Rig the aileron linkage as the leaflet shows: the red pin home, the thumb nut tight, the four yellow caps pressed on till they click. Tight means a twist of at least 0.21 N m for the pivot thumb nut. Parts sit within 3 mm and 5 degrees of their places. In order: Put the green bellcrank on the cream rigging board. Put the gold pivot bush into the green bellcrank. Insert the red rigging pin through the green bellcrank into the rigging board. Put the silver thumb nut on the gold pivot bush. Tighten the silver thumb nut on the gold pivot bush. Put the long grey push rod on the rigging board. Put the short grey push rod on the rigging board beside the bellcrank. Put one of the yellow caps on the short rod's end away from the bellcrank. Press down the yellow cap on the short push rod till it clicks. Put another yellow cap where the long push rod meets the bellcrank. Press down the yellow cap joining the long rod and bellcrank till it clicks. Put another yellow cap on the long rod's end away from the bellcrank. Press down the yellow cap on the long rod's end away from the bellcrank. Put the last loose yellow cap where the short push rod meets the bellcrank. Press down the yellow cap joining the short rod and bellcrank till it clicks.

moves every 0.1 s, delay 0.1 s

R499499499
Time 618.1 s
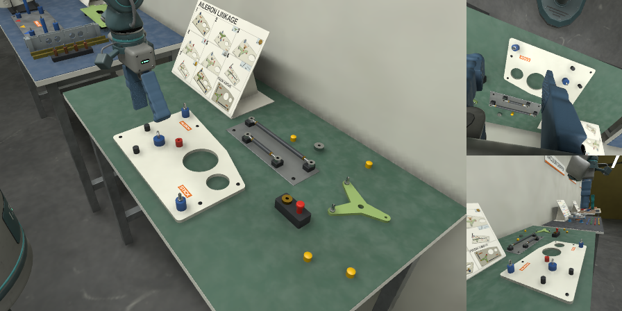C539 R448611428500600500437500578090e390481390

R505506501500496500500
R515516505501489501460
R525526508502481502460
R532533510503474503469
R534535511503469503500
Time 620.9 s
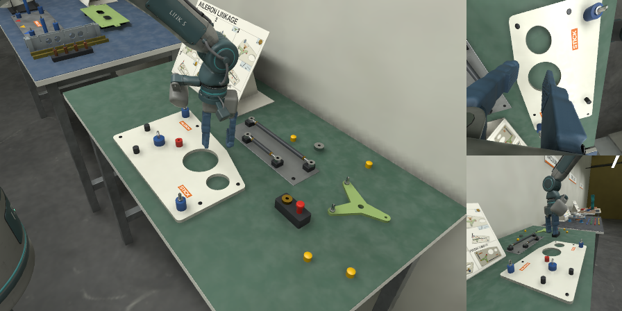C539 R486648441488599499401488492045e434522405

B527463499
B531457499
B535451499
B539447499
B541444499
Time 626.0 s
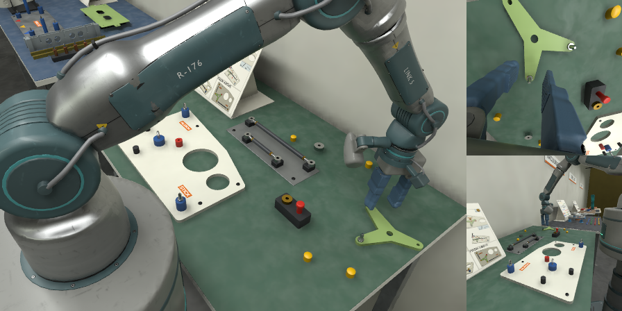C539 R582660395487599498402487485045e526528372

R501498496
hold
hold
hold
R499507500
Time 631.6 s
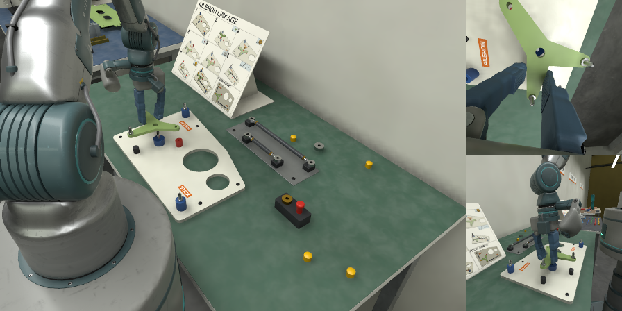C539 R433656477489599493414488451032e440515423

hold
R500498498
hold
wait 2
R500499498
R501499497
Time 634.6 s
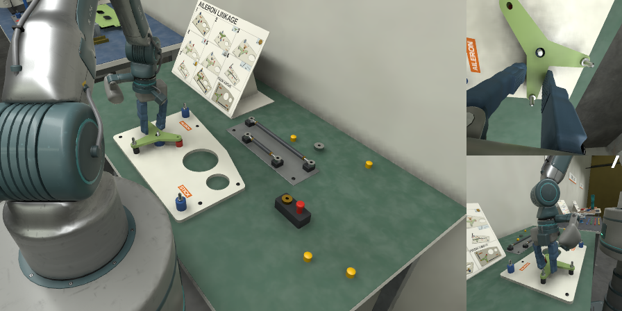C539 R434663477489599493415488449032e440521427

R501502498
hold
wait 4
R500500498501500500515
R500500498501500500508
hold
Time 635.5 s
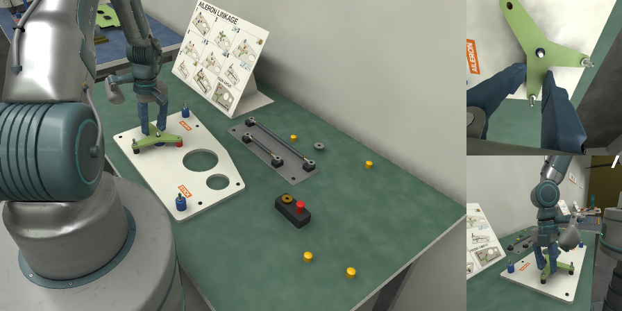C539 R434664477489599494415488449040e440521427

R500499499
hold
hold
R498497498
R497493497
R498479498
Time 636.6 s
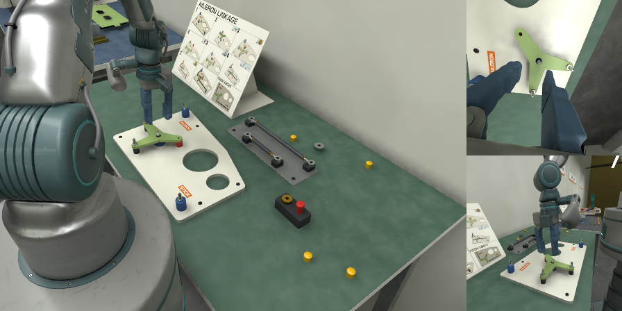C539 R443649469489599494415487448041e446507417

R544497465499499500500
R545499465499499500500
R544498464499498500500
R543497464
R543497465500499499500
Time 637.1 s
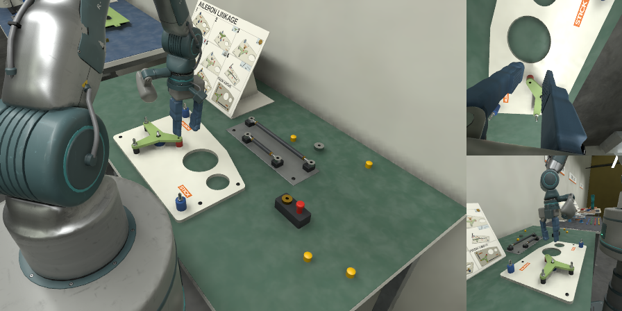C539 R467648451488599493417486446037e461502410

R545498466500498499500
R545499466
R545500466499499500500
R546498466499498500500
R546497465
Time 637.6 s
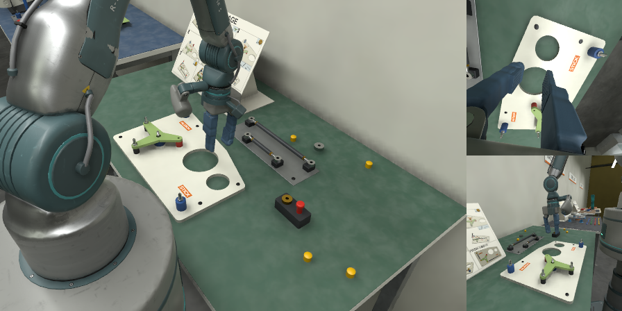C539 R490648434487599493418486444037e476499401

R546497464499499499500
R545498464499499499500
R545499464499498499500
R544499465
R543501467
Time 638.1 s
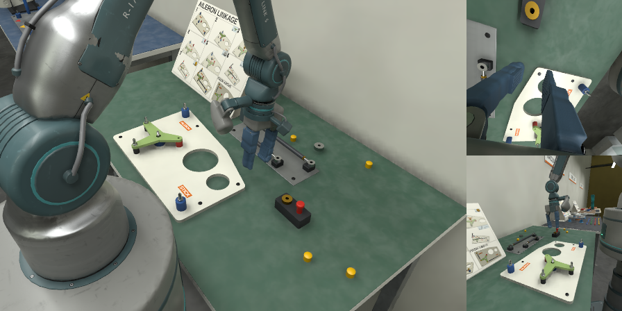C539 R514647416487599492420485442037e491499389

R541503470499499499500
R534507475
R526511481
R515512489
R506511496
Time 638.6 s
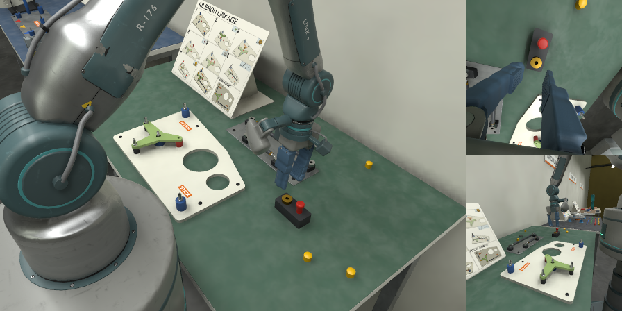C539 R530653404488599491420485442037e502504383

R500506499
R499502500
hold
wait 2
R499499500
hold
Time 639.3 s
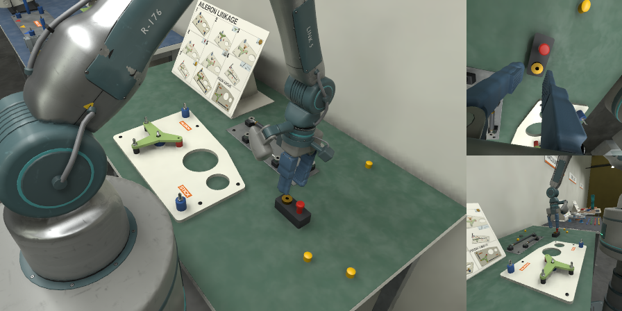C539 R530654405488599491420485442037e503505384

R498499500
hold
R499499500
hold
R499501499
R497509497
R495518495
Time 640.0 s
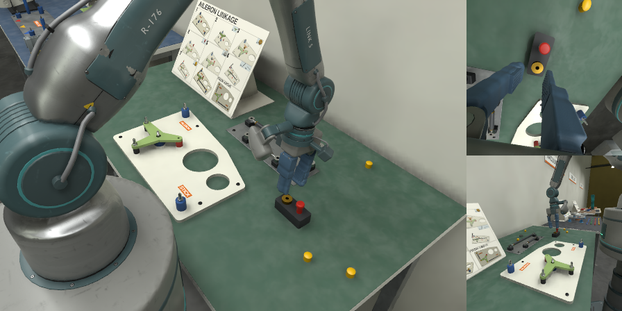C539 R530655405488599491420485442037e503506385

R496521496
R499519498
R500513500
R501507501
R500502501
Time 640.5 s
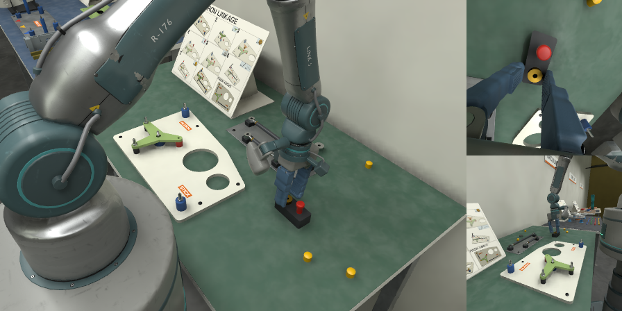C539 R529664404488599491420485442037e507513388

hold
R499500499500500500463
hold
hold
hold
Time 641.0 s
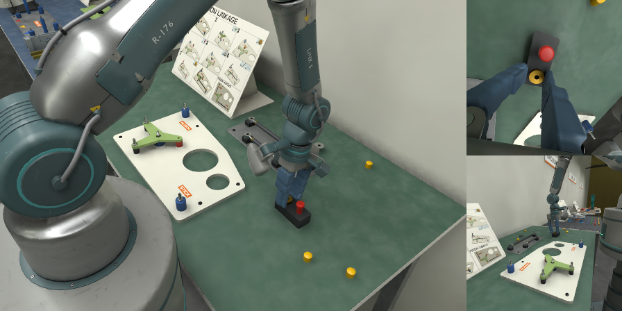C539 R530664404488599491420485442025e507513388

hold
hold
hold
R496484500
R492469503500499500500
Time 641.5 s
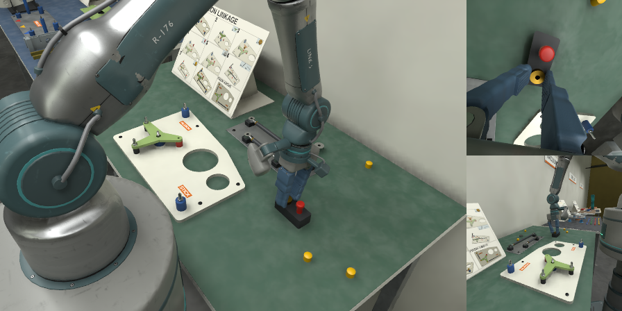C539 R529661404488599491420485442024e506511387

R479465512500498500500
R467473522500497500500
R458484529500497500500
R455491532500496501500
R455495533500496501500
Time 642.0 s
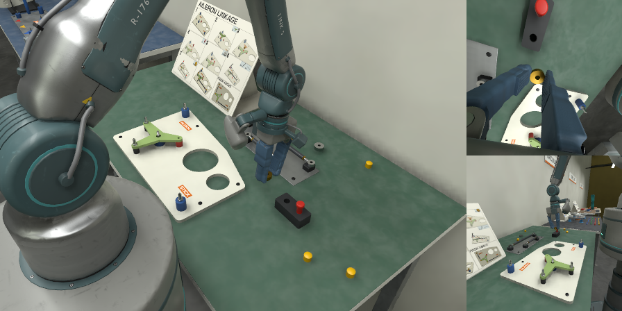C539 R510651417489599490424485437024e491501392

R455496533501496501500
R455497533501496501500
R456497533501496501500
R457497534501496501500
R458497534501496501500
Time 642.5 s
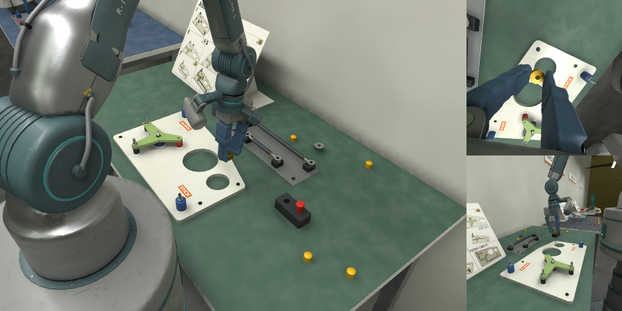C539 R490650433490599489428485432024e475501403

R457497533501496501500
R456498531501496501500
R455499530501496500500
R455499530501496500500
R455498531500496501500
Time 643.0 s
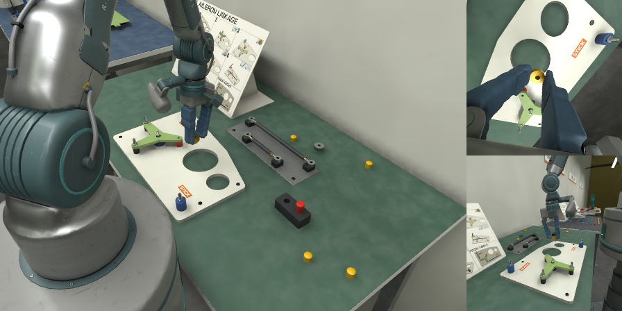C539 R464649452491599489434486426024e460503411

R457498531501496501500
R458498531501497501500
R459498529501497501500
R465503524
R474508518
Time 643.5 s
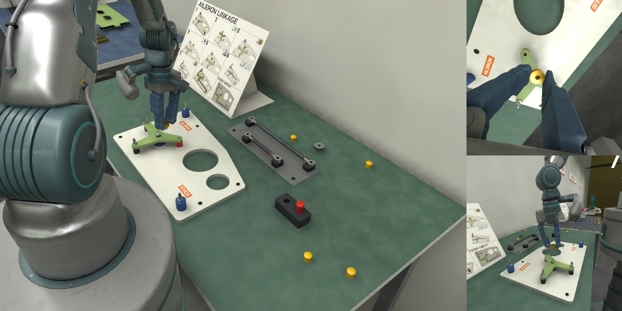C539 R445650465492599488438485423024e446508418

R486512510
R496510504
R500506499
hold
hold
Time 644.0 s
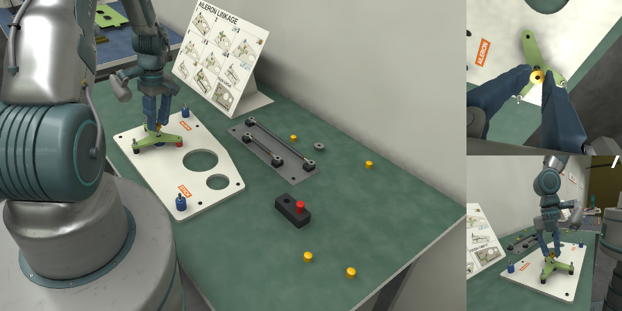C539 R441654468491599489438485423024e444512421

hold
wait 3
R501498498
hold
hold
hold
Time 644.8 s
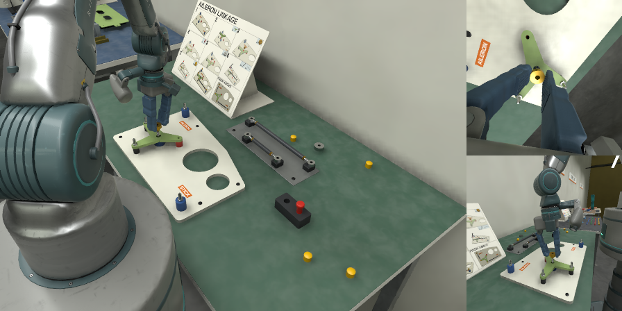C539 R441654468491599489438485423024e444512421

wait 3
R499500498
R499502499
R500504499
R500504499
R500505499
R501505499
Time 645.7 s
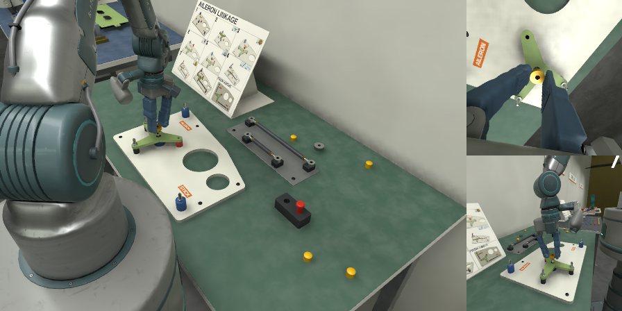C539 R441656468491599489438485423024e444514422

hold
hold
hold
R501503499
R501508499
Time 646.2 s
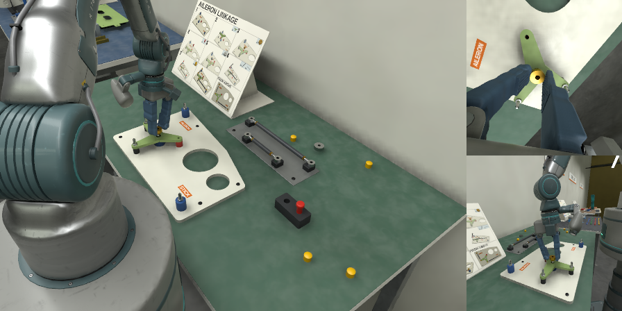C539 R441658468491599489438485423024e445515423

R500510499
R500509499
R501504499
R501500499
hold
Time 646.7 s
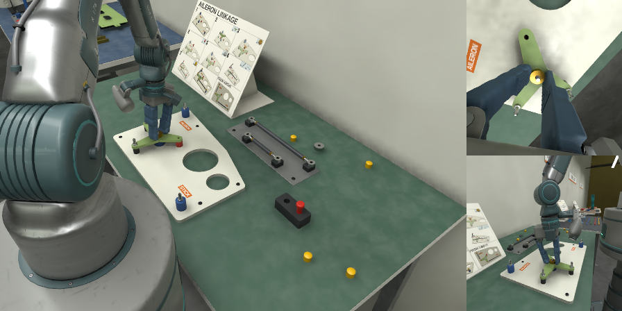C539 R441662468490599488438485423024e445517425

hold
R501498499
R501497499
hold
R500497499500500500514
R500497499500500500505
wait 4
R500497498
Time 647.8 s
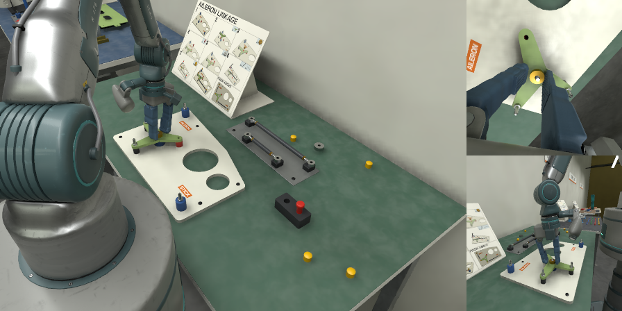C539 R441662468490599488438485423030e445517425

R499494497
R500481496
R504470494501501499500
R518469485501502499500
R532476474501503499500
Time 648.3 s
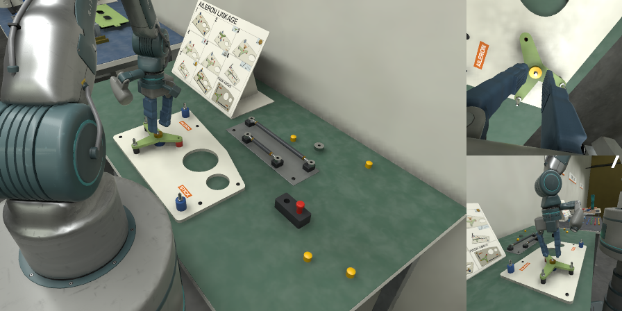C539 R444652465491599490437486424030e446509419

R541485468501503499500
R543492466501503499505
R544495466501503498500
R545496467501504498500
R543496467501504498500
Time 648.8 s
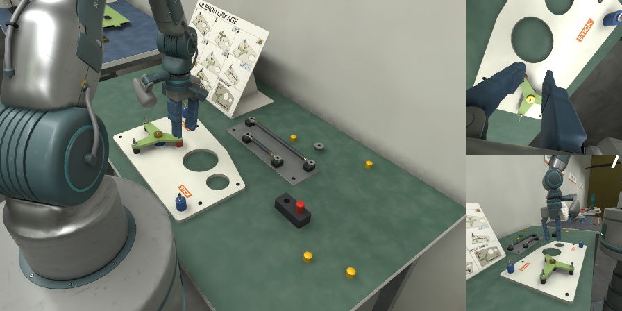C539 R467648449492599493432490427035e459500409

R542497466501504498500
R542497466501504498500
R543498466501504498500
R543499467501504497503
R543499467501504497500
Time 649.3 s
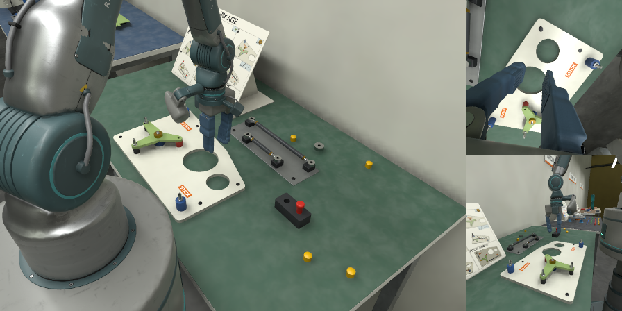C539 R489647432494600496427493432035e473496399

R543499467501504497500
R544500465501504498495
R544500464501503498500
R544499463501503498500
R543498464500504497500
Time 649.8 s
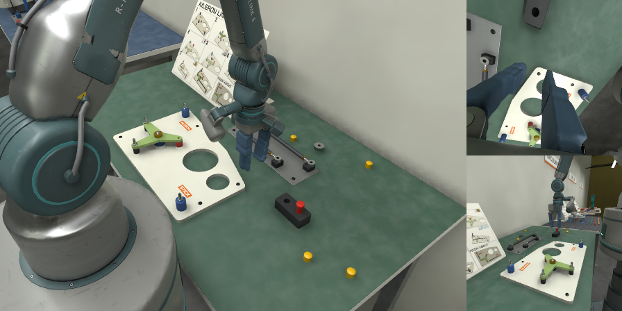C539 R515647412497600499422497438032e487495387

R543497466500504497500
R543498468500503498500
R541501469500502498500
R533506474
R525510480
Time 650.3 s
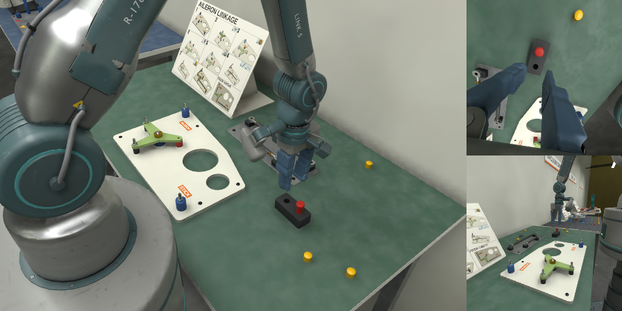C539 R533648398499600500419500441032e499497376

R514511489
R504511495
R499506499
hold
R499499500
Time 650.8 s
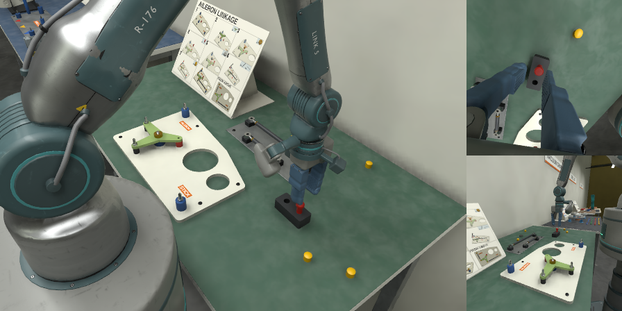C539 R537652395500600500419500441032e503501375

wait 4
R498499500
hold
hold
R499499500
hold
R498504500
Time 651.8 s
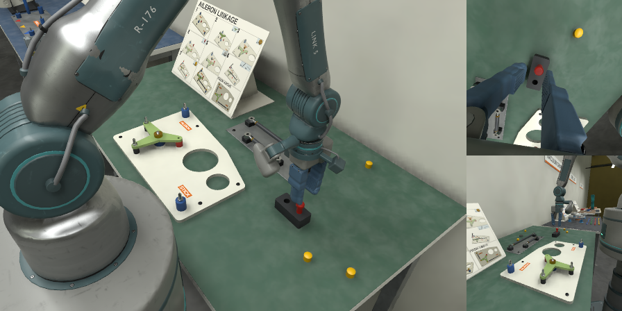C539 R537652395500600500419500441032e503501376

R497513499
R498518499
R501517500
R502513501
R502509502
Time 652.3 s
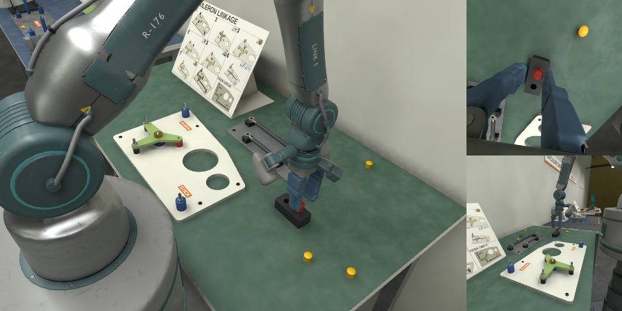C539 R537660396500600500419499441032e508507378

R502505502
hold
hold
hold
R499499500501500500467
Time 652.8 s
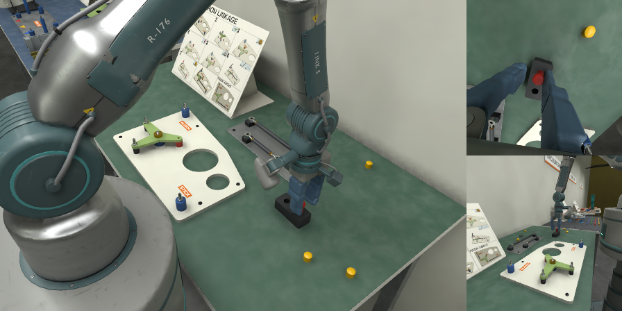C539 R538662396500600500419500441032e509508379

hold
hold
hold
hold
hold
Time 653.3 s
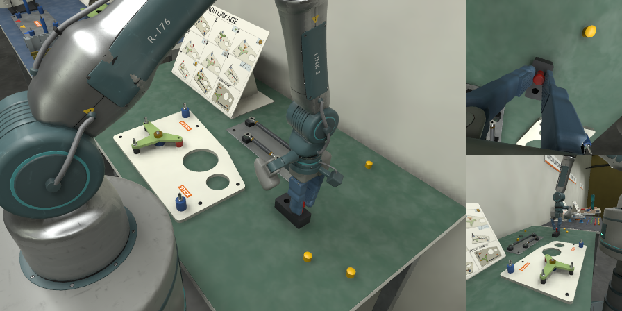C539 R538662396500600500419500441018e509508379

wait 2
R499483500
R498468502
R488459509500498500500
R476462518499495500500
R467473527499494500500
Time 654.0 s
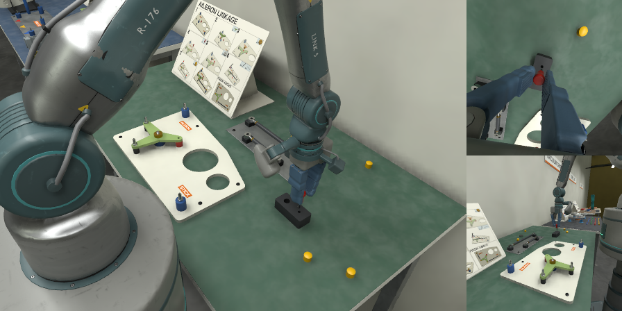C539 R535649399500600501420500439018e498497377

R461486532500493501500
R459495534500493501500
R459497535501492501500
R460498535501492501500
R461498536501491501500
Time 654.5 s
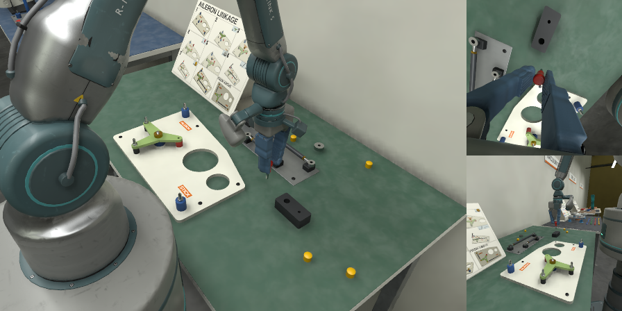C539 R515644416500600500429500429018e484493387

R460498536501491500500
R458498535501491500500
R458497535501492501500
R460497536500492501500
R461498536500491501500
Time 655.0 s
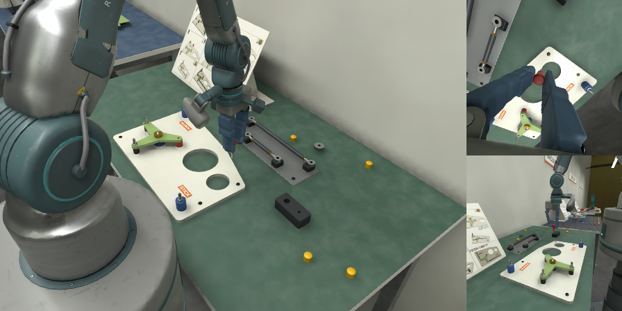C539 R494643435501600500441500419018e471494397

R461498536501491501500
R461497535501492501500
R460497534501493501500
R460498535501493501500
R461499535501494501500
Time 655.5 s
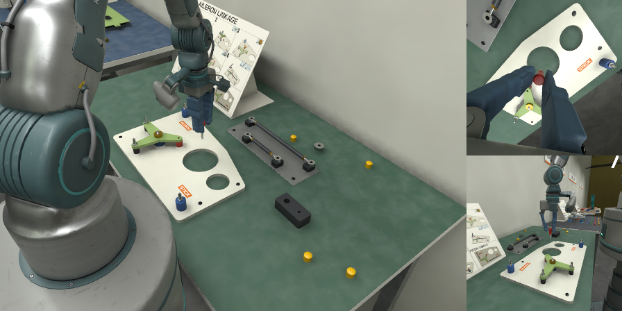C539 R471642455500600499455500411018e458497406

R464499532501495501500
R468499528501497501500
R474498521
R481498515
R489499507
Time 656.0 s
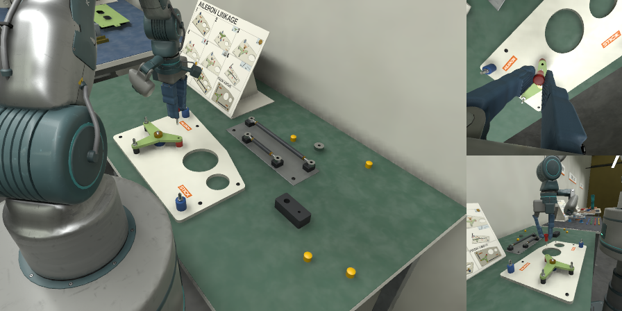C539 R456642469500600500459500409018e449501412

R496499502500500500500
hold
hold
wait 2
R500498498
R501498497
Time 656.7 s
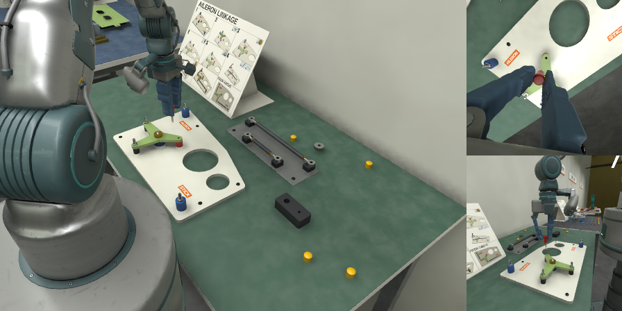C539 R455642470500600500459500409018e448501412

hold
hold
hold
B500499500
B502494500
B504487500
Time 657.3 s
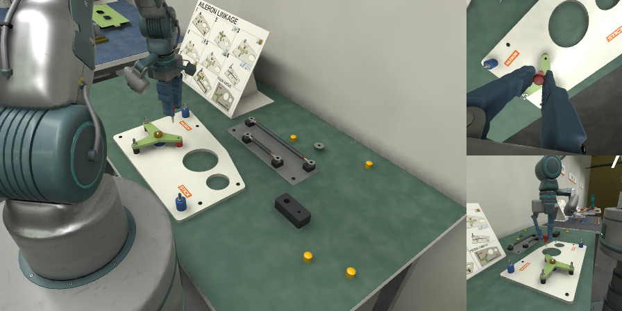C539 R455642469500600500459500409018e449501411

B504485500
hold
hold
hold
hold
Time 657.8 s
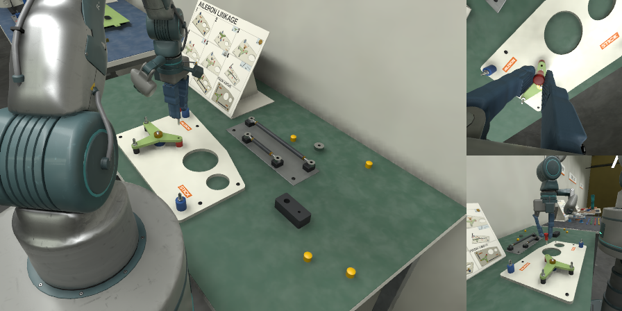C539 R459642467500600500459500409018e452501409

hold
R501500497
R499507497
R499515496
R500518496
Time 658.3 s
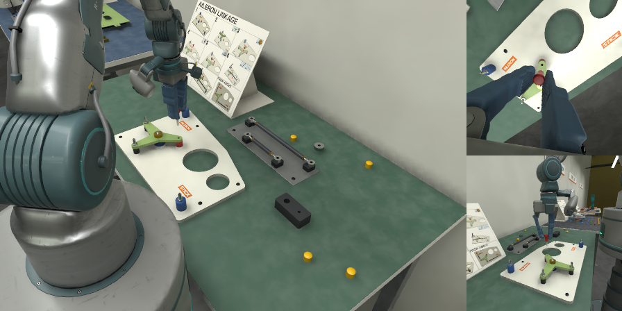C539 R458644466500600500459500409018e452503411

R501516497
R500511498
R499507498
hold
R500500499
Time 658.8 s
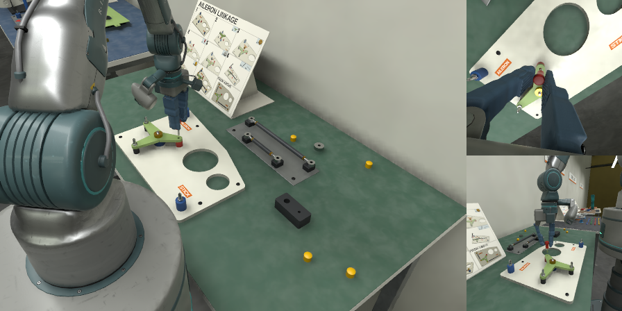C539 R458651466500600500459500409018e453507414

hold
hold
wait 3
R498500499
R497503500
R498505500
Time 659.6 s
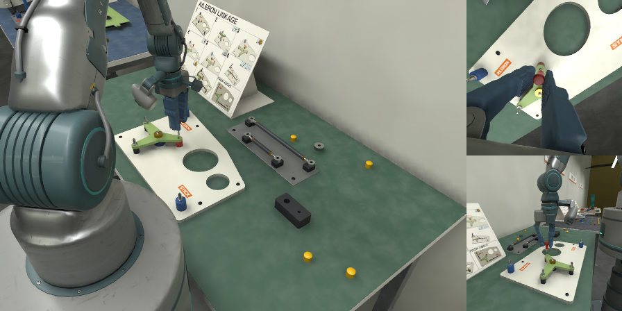C539 R458652466500600500459500409018e452508415

R499506499
R500505499
R500504499
hold
R499500498
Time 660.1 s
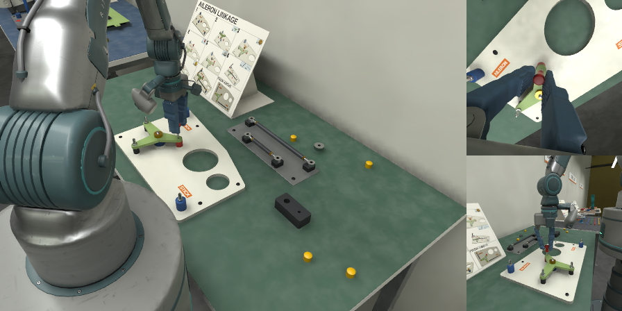C539 R458655466500600500459500409018e453510416

hold
hold
hold
hold
R500504498
R500509498
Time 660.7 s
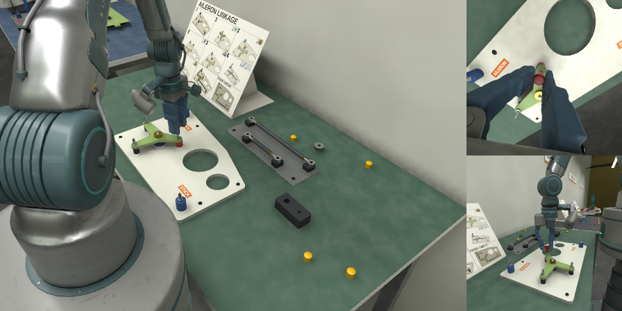C539 R458656466500600500459500409018e452510416

R500512498
R500515497
R500513496
hold
hold
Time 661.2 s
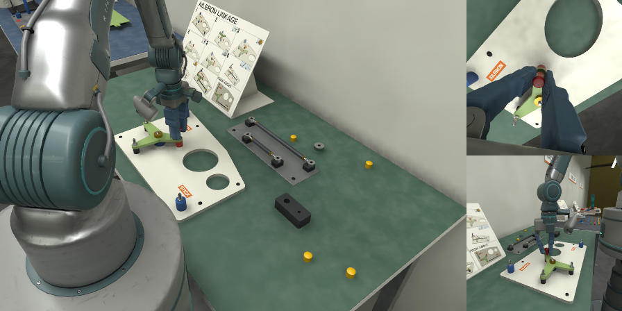C539 R458660466500600499459499409015e453513419

R500498498
R500499498500500500514
R500499499500500500512
hold
hold
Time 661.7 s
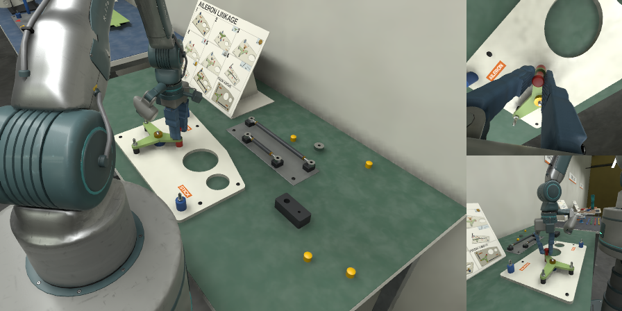C539 R458660466500600500459499409027e453513419

hold
hold
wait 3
R499497497
R498494496
R499481496
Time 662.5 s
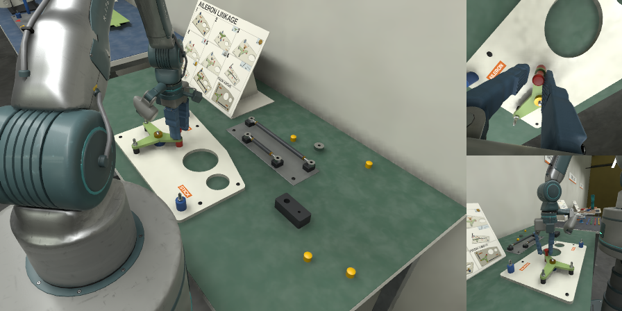C539 R458660466500600500459500409027e453512418

R504470498
R521470499
R540479498500500500516
R551491497
R554499497
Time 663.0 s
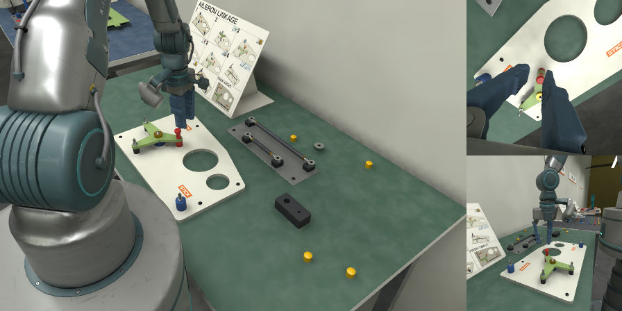C539 R469648466500600500459500409028e460506412

R553503496
R552502496
R551502496
R551503496
R552503497
